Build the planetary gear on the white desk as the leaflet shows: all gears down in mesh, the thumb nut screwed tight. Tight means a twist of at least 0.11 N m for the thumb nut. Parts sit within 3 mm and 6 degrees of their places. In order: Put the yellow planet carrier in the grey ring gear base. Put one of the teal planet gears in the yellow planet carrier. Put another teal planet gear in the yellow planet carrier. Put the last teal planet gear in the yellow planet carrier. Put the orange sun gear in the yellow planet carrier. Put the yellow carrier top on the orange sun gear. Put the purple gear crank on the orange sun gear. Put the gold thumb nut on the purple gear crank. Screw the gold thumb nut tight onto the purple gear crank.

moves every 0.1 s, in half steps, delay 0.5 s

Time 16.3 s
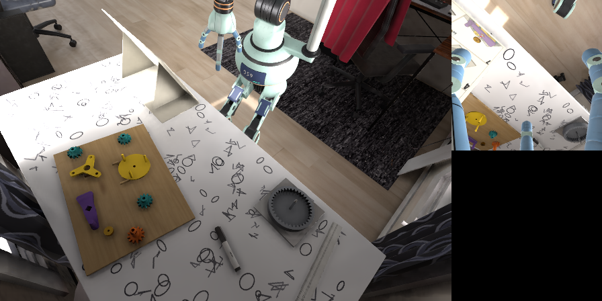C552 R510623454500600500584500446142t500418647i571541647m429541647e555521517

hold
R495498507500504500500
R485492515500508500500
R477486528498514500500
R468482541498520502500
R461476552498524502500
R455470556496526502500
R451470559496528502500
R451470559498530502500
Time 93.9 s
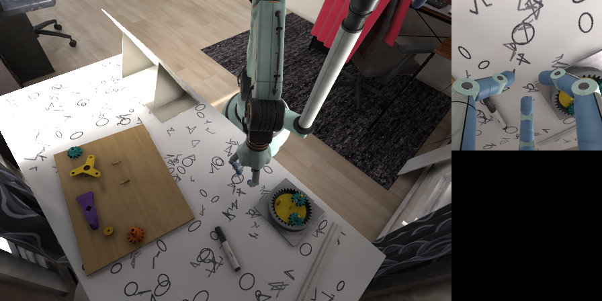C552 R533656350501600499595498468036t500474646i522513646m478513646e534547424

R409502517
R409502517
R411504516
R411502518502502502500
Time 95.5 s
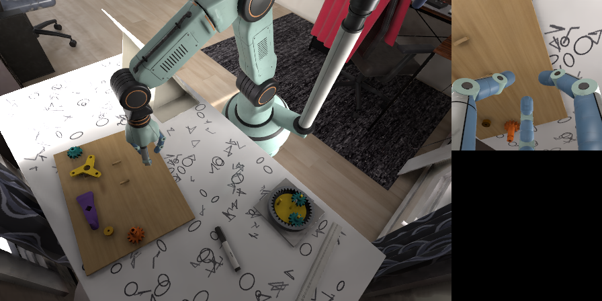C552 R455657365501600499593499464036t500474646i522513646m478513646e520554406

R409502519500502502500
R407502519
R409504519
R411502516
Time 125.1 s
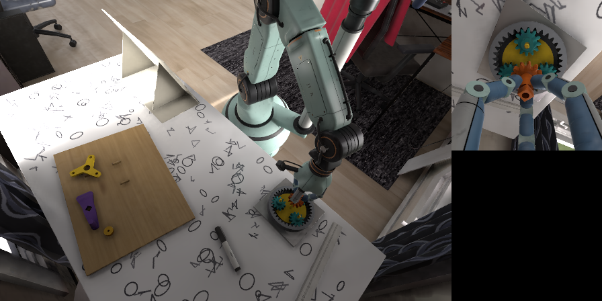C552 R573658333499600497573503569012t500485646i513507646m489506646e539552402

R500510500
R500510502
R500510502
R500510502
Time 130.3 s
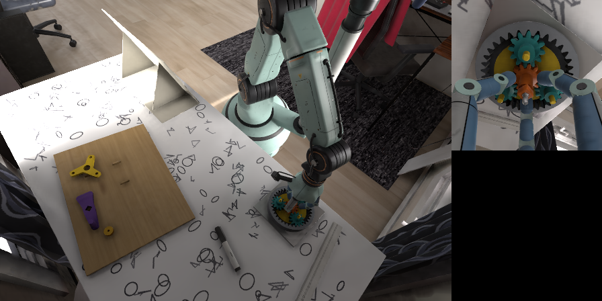C552 R573671333499600497571503570033t500475647i521512647m479512647e542554395

R449462511500512500500i501501500
R427480513500516500500t500499500
R415496514500518500500t500499500m499501500
R409500515502520500500t500499500
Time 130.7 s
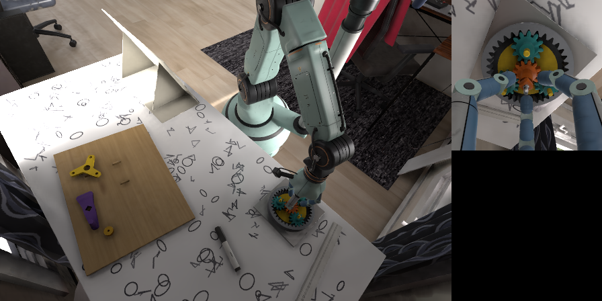C552 R573664333499600497571503570033t500476647i521512647m479512647e540553399

R409500515502520502500t500499500i501500500m499501500
R411500514500520502500t500499500
R411500514500520502500t500499500i501501500m499500500
R411502516500520502500t500499500m499500500
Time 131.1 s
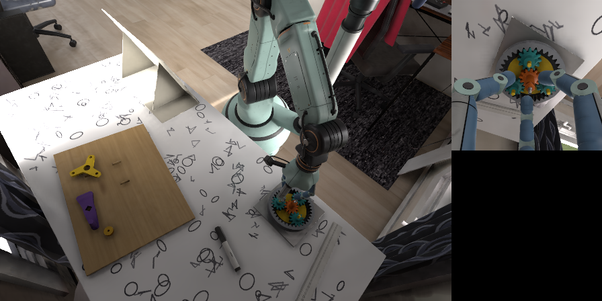C552 R562656335499600497576503564035t500475647i522513647m478513647e536550408

R411502516500520502500t500499500i501501500
R411500516500520502500t500499500m499501500
R411502514500520502500t500499500i501500500m499501500
R413502514502520500500t500499500m499501500
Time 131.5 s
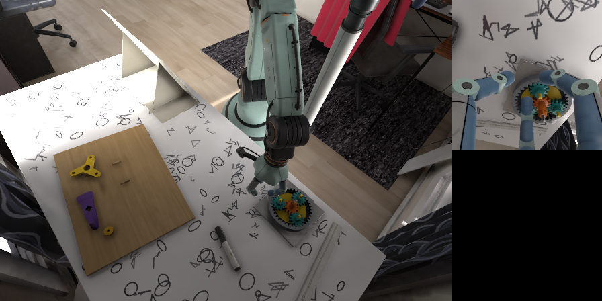C552 R543656338499600497585502552037t500473647i523513647m477514647e534549414

R411500514502520502500t500498500i501501500m499501500
R411502516500520502500t500499500
R409504517500520502500t500499500i502501500m499501500
R409504519500520502500m499500500
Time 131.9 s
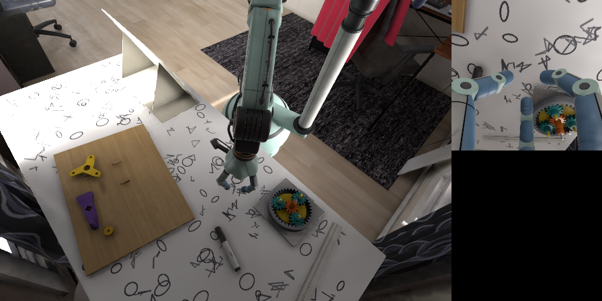C552 R523656342499600497592502539040t500472647i524514647m476514647e534548417

R409504517500520502500t500499500m498500500
R409502515502520502500m499500500
R409500515502520502500t500498500m499501500
R409500515500520502500t500499500
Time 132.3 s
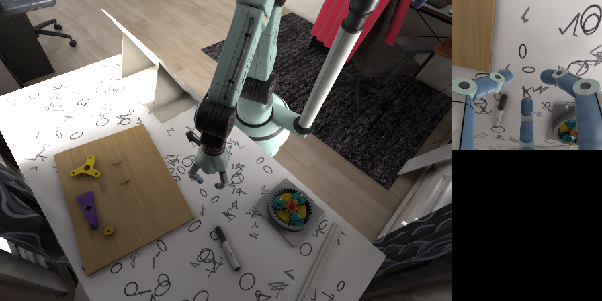C552 R504657345500600498597501524042t500471647i525515647m475515647e533549415

R409500515500520502500t500499500i501501500m499501500
R411500514500520500500
R413498512500518500500t500499500i502501500m499500500
R413500514502518502500m499500500
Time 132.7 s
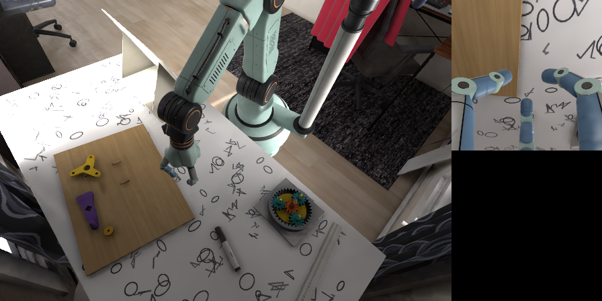C552 R484657349499600498600501509045t500470647i526515647m474515647e529550410

R413502516502520502500t500498500m499501500
R411502516500520502500t500499500
R409502517500520502500t500499500m499501500
R409504517500520500500
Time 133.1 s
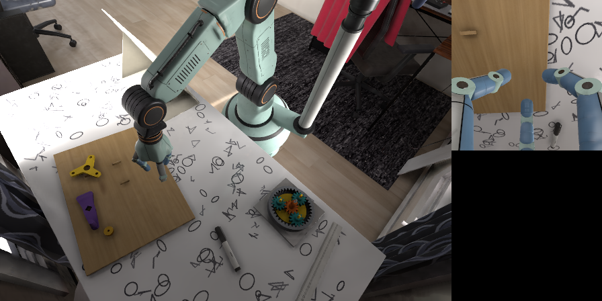C552 R465657352500600499600500494047t500469647i527516647m473516647e522554404

R409504515500520500500t500499500i501501500m499500500
R411502514500520502500
R413502516500520502500t500498500i502501500m498501500
R415508516500520500500
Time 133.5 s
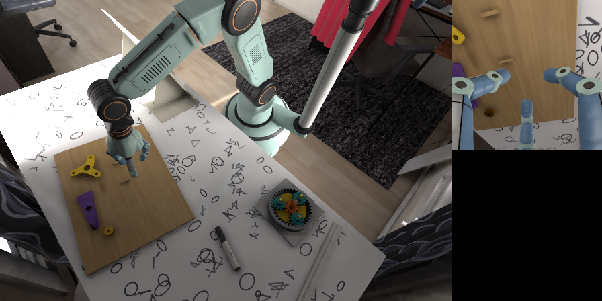C552 R445657355500600499598500480050t500467647i528516647m472517647e511559400

R423516511500518500500t500499500
R438532508500512502500
R458544506
R476544504
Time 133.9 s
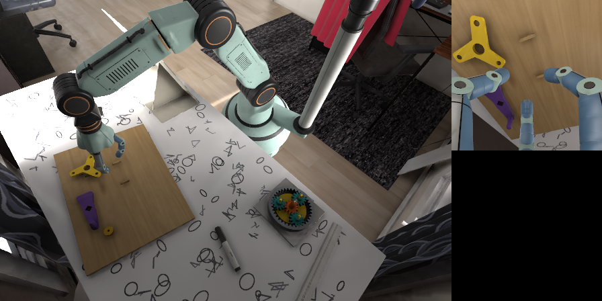C552 R426658358500600500594500465051t500466647i529517647m471517647e498567397

R488536503
R494520503
hold
hold
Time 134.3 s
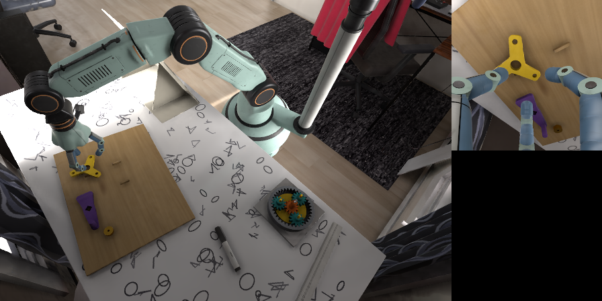C552 R409661361500600500589500454054t500465647i530518647m469518647e486578396

hold
R500500500500506500500t500489500i510506500m491505500
R500500500500512500500t500477500i520512500m480511500
R500502500500520500500t500471499i528516499m472516499
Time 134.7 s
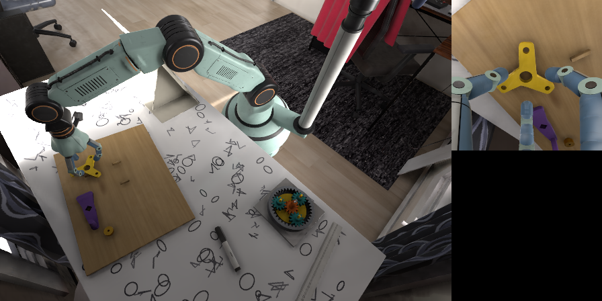C552 R406669361500600500589500454055t500465647i530518647m469518647e482582395

R500502500500524500500t500477499
R500502500500528500500t500486500
R500500500500532500500t500494500
R500500498500534500500
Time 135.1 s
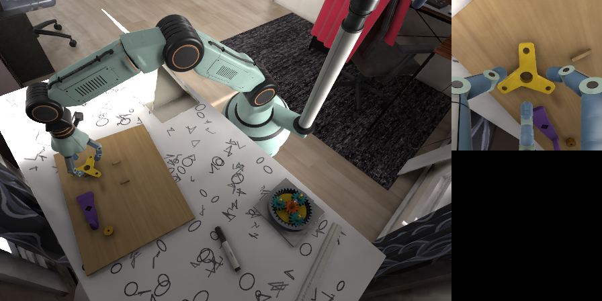C552 R406669361500600500587500451064t500459647i535520647m465520647e482582395

R500502498500534500500
R500502498500534500500
R500500500500532500500
R500500500500532500500
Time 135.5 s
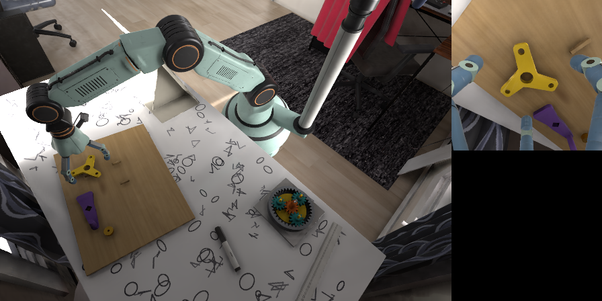C552 R406669361499600500576500435120t500431647i559534647m441534646e482582395

R502500500500532500500
R500502500500532500500
R500502500500534500500
R500502500500534500500
